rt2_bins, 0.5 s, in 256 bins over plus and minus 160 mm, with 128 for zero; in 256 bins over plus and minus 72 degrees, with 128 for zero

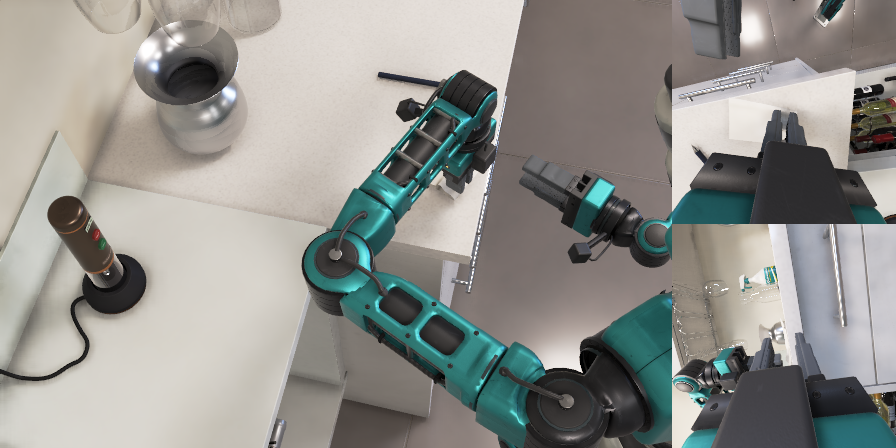R 420 -46 914, 93 37 0, 0 0 -100, 32. L 456 66 947, 0 0 -100, -37 93 0, 11. Camera -94 521 2168, 42 -19 -89, -51 -86 -6

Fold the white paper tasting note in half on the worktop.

0 128 128 128 128 128 128 168 127 129 121 128 128 128 226
